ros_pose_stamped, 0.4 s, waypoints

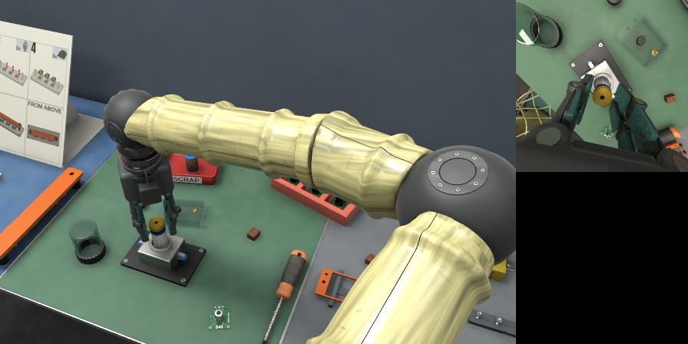R 733 -80 929, -1 0 -100, 42 -91 0, 37. Camera 156 -339 1613, 72 9 -68, 12 -99 -1
pose: {position: {x: 0.7326, y: -0.0803, z: 0.9290}, orientation: {x: -0.977, y: -0.213, z: 0.002, w: 0.002}}
gripper: {position: 0.0367}

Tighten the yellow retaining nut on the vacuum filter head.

pose: {position: {x: 0.7326, y: -0.0793, z: 0.9290}, orientation: {x: -0.991, y: 0.135, z: 0.002, w: 0.003}}
gripper: {position: 0.0002}
